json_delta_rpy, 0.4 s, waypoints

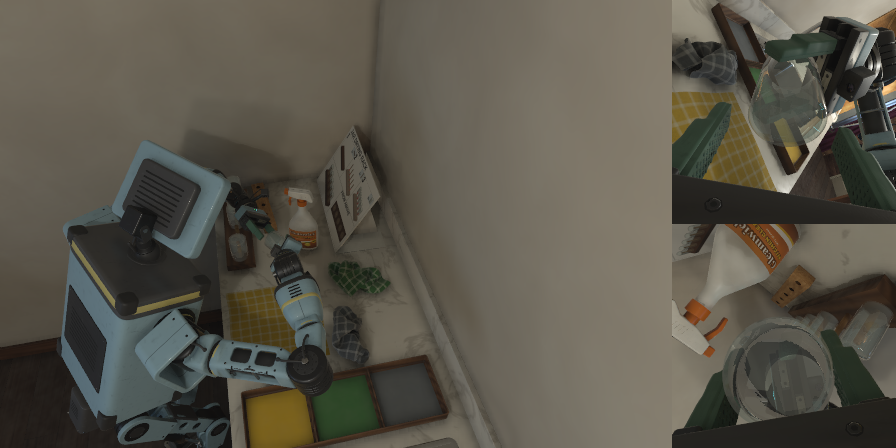R 472 -104 216, 44 74 -50, -71 -6 -70, 57. L 457 -44 223, -7 -99 -15, -71 -5 71, 80. Base. Camera -114 -1002 1396, 47 52 -71, 75 -66 1

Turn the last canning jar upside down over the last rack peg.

{"right": {"position": {"x": 0.0, "y": -0.6, "z": 0.4}, "rotation": {"roll": 0.0, "pitch": -0.1, "yaw": 0.0}, "grip": 0.47}, "left": {"position": {"x": 1.8, "y": -41.1, "z": 1.3}, "rotation": {"roll": 0.1, "pitch": 0.0, "yaw": 0.0}}, "base": {"forward": 0.1, "left": 0.0, "turn_left": 0.0}}
